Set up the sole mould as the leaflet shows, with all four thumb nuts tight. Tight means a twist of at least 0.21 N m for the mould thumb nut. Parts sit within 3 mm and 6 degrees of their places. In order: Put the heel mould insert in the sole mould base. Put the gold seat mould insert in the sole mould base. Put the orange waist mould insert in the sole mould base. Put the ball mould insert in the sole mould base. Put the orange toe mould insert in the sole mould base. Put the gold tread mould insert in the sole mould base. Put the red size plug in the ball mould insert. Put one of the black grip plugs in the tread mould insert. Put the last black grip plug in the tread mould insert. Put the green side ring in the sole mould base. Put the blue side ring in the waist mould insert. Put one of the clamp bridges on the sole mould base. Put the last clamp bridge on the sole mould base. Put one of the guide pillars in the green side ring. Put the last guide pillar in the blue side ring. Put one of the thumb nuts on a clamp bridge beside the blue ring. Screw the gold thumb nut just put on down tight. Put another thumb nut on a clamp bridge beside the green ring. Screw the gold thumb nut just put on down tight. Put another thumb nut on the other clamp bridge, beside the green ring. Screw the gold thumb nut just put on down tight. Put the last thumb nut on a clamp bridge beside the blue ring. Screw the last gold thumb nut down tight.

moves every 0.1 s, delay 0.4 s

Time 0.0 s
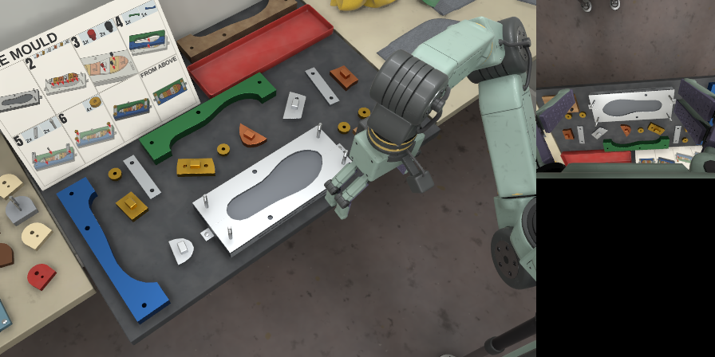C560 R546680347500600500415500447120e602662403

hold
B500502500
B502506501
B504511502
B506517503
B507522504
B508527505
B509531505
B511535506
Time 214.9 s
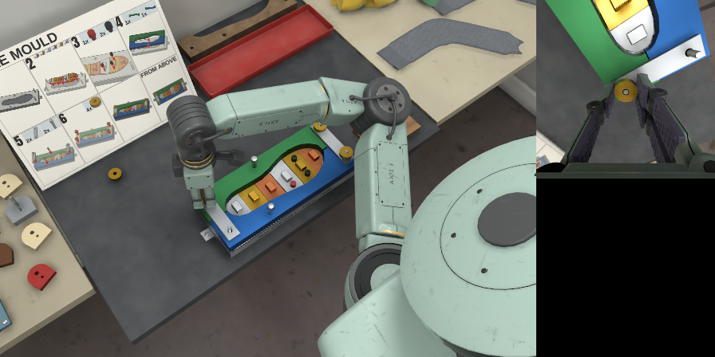C560 R474736374500600500511500401028e559696398

R502501499500560500500
R501501499500561500500e503489496
R501501499499560500500e501495498
R501501499499560500500e500501500
R500502499500560500500e500502501
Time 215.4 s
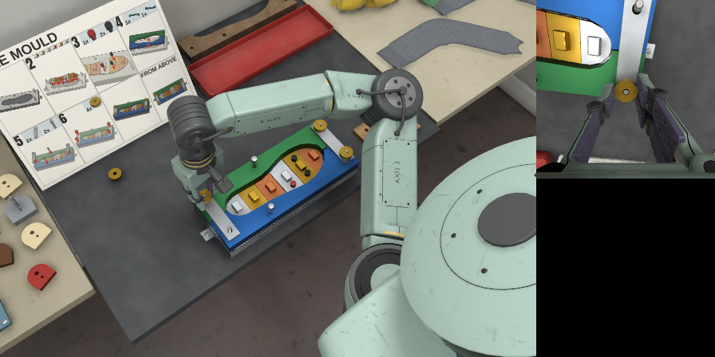C560 R474736374500600500421500439028e562685395

R500501499500560500500e499501501
R500501499500561500500e500497499
R500501499500560500500e501500500
R500501500500560500500e500503501
R500501500500559501500e501500500
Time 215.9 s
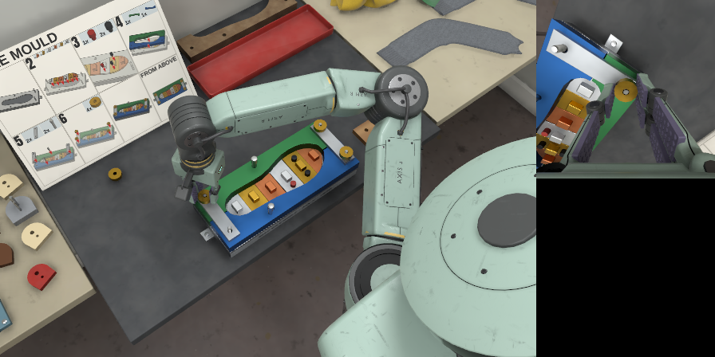C560 R474736374500600500410500544028e562682394

R500501500500560501500e501500500
R500501500500559500500e500498499
R500501500500559500500e499503501
R500501500500560500500e500498499
R500501501500559500500e500500500
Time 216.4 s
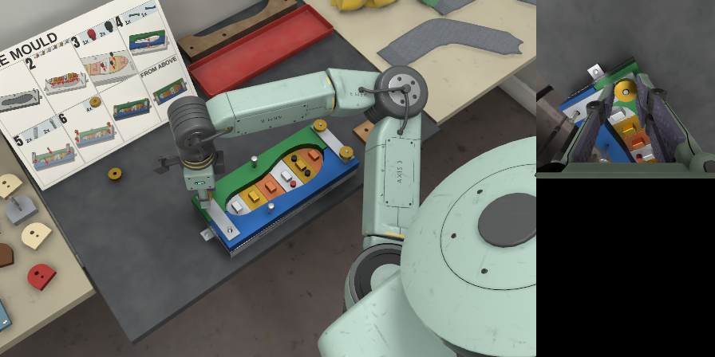C560 R474736374500600500490500599028e562682394

R500501501500560500500e500500500
R500501501500560500500e499502501
R501501501500560500500e501498499
R501501501500559500500e501500500
R501501501500560500500e502495498
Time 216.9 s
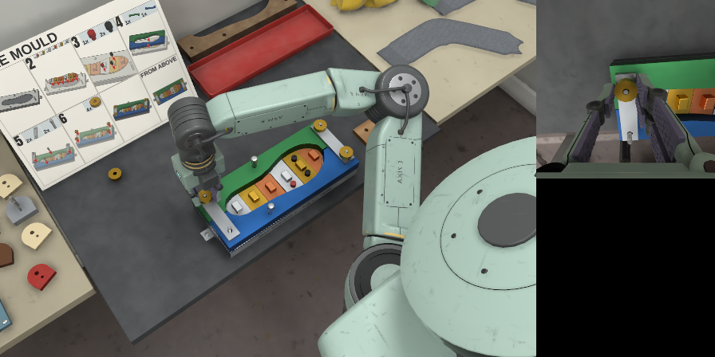C560 R474736374500600501590500543027e562681394

R501501501500551500514
R501500501500510500512
R501499500500466500500
R500500500500444500500e496525510
R500500500500441500500
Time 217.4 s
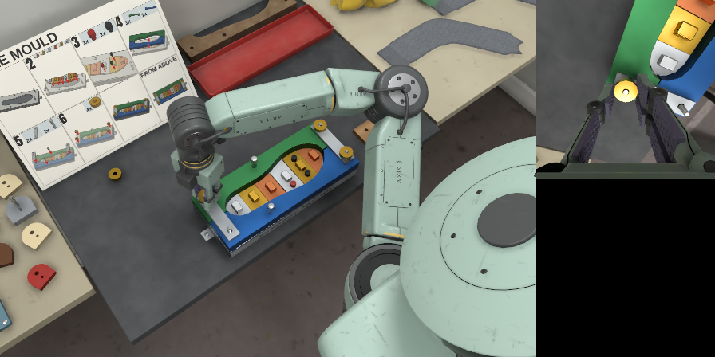C560 R474736374500600500579500438027e562681393

R500500500500442500500
R500500500501441500500
R500501500501440500500e497507502
R500501499500440500500e499504501
R500500500500441500500e501497499
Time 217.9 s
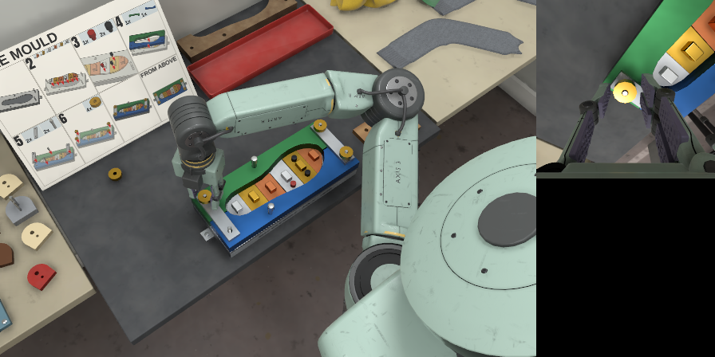C560 R474736374500600500599500483040e561687396

R500500500500441500500
R500499500500441500500e500496499
R500500500500440500500
R500500500500441500500e500497499
R500501500500441500500e500501500
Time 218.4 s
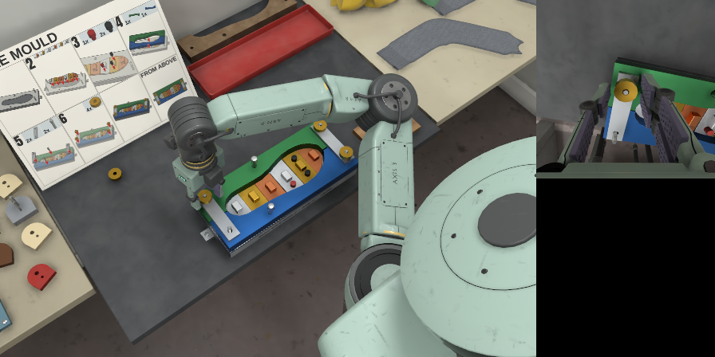C560 R474736374500600500558500581040e560691397

R500500500501440500500e500497499
R500500500500441500500e499500500
R500500500500441499500e499502501
R500500500500441500500e499500500
R500500500500440500500e500497499
